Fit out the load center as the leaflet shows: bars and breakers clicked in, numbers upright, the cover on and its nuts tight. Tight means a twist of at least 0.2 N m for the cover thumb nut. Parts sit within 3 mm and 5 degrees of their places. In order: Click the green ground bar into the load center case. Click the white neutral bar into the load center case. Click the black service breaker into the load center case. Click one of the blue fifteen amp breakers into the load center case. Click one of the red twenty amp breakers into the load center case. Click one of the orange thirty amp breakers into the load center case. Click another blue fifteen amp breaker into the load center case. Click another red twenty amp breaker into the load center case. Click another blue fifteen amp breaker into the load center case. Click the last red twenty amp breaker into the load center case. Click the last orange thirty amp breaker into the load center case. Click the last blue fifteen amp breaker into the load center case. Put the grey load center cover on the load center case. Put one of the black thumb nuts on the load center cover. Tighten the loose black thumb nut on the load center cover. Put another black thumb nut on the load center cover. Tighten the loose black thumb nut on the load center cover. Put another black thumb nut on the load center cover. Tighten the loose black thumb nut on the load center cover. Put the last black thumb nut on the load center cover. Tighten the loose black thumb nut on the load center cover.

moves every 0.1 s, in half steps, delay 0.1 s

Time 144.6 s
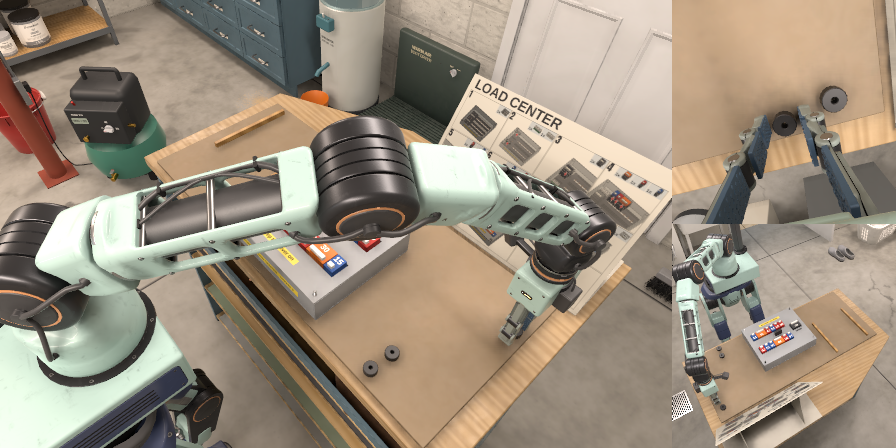C549 R581685351500600500577500564026e507574327

R500502500
hold
hold
R500480500
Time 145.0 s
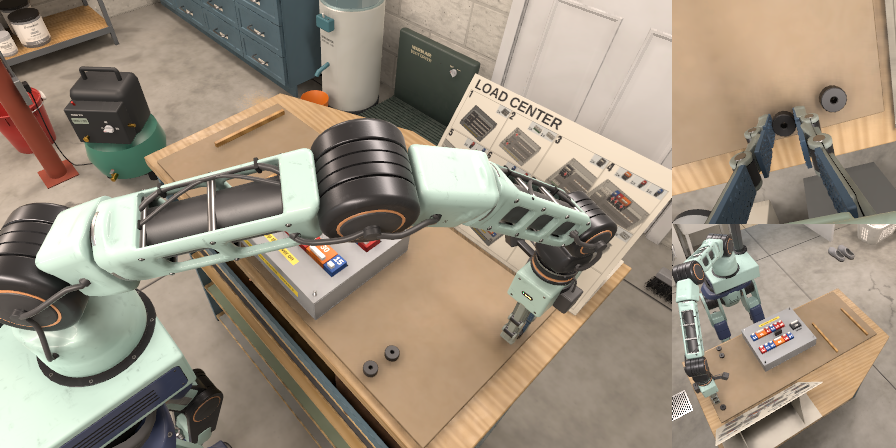C549 R581685351500600500577500564025e507574327

R500454500
R500422500
R498404499500496500500
R497394501500482500500
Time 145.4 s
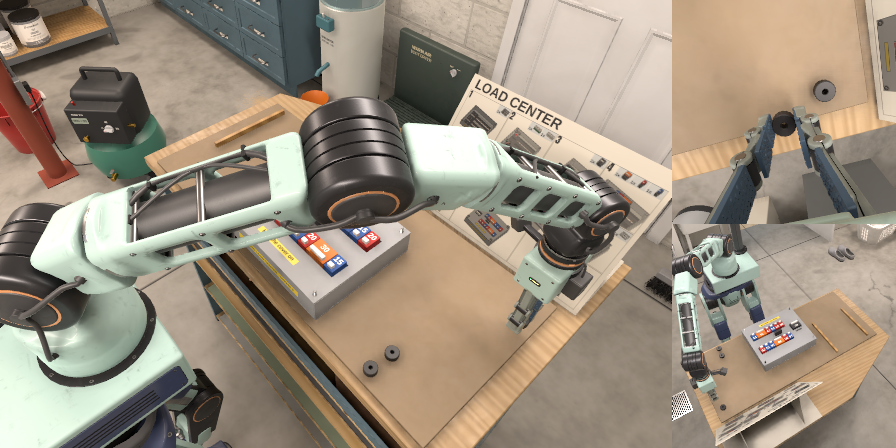C549 R581670350501600500576499565024e504565326

R494396508499464502500
R473416527499448502500
R452440547499440502500
R435466563500436500500
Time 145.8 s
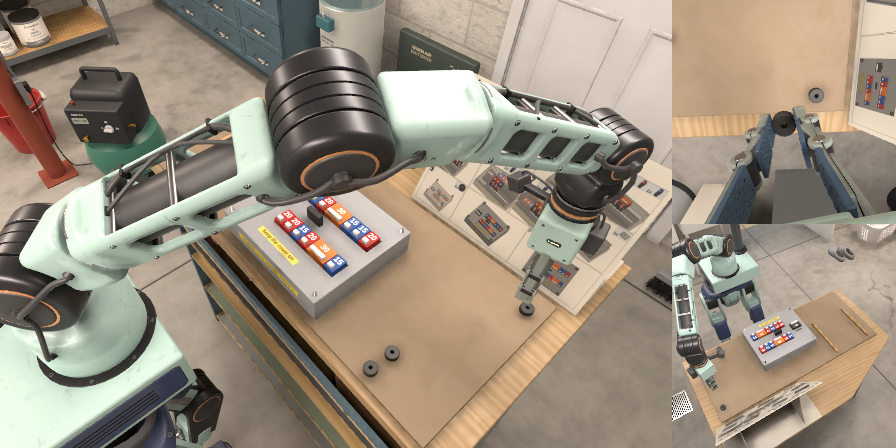C549 R577653354501600500554500584024e500557325

R427488573502434501500
R427500575501434503500
R427500575501436503500
R425500574500436500500e483478507
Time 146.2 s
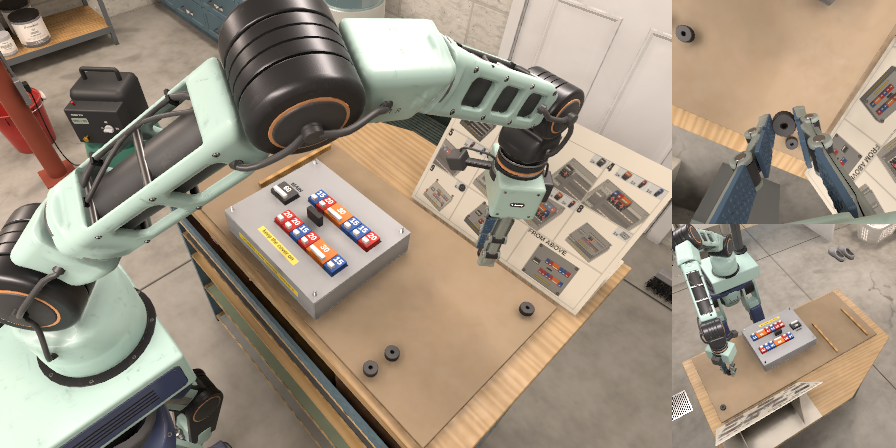C549 R561650370501600500506500600024e493547327

R425500574500434500500
R425500574501434503500
R427500575501436503500
R432500569502444501500
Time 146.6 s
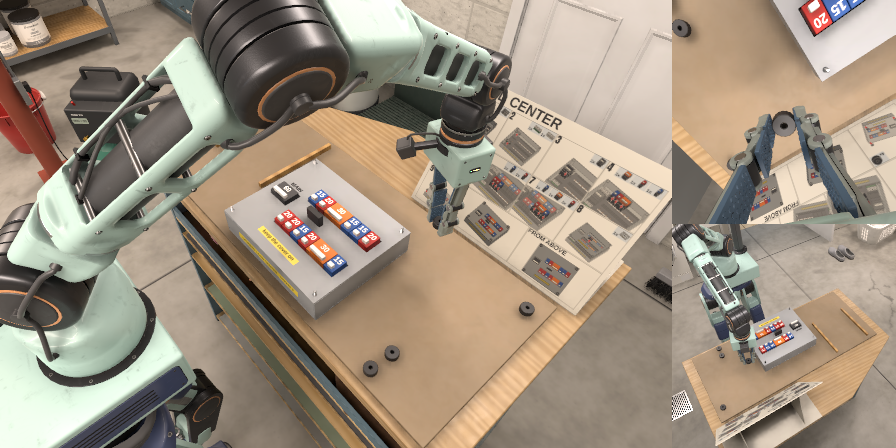C549 R543650389500600500452500588024e489542331

R438504561502452501500
R457518541500470500500
R478530522500486500500
R492522507
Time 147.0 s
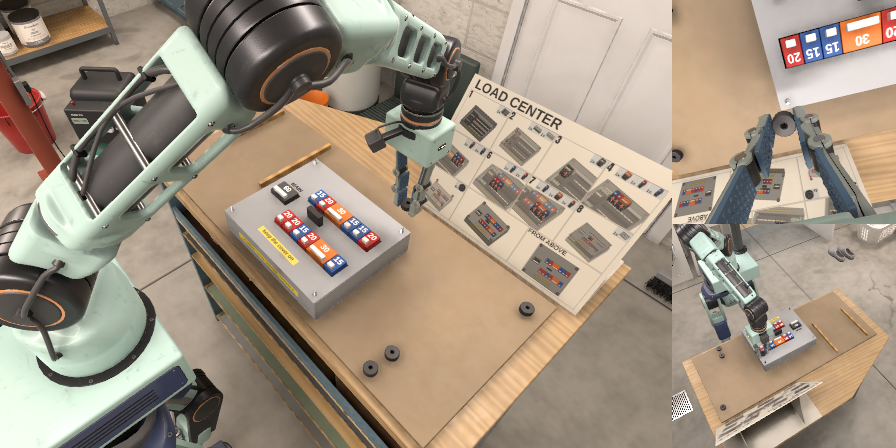C549 R533654398501600500432501573024e489542335

R497508501
R500500500500500500500
hold
R500502500
